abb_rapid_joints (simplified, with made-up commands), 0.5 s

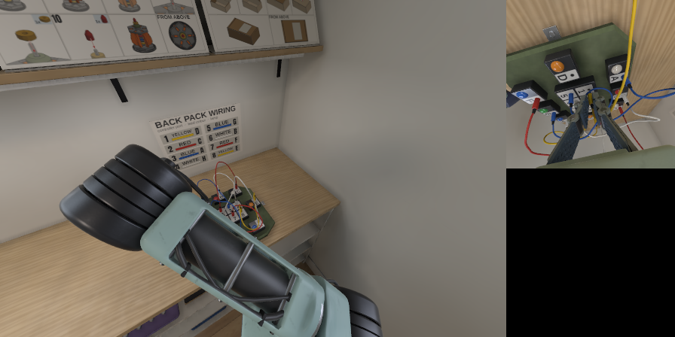R joints -74 48 -21 88 -19 63 127, 396 344 89, 32 -50 -81, 85 53 0, 11. Torso joints 379. Head 2 42. Camera 4 138 683, 74 3 -67, 4 -100 0
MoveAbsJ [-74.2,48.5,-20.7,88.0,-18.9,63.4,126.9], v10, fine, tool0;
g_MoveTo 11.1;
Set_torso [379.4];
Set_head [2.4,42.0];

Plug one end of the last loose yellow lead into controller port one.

MoveAbsJ [-74.6,45.2,-21.2,87.8,-19.2,66.5,125.4], v80, fine, tool0;
g_MoveTo 0.3;
Set_head [2.3,41.9];
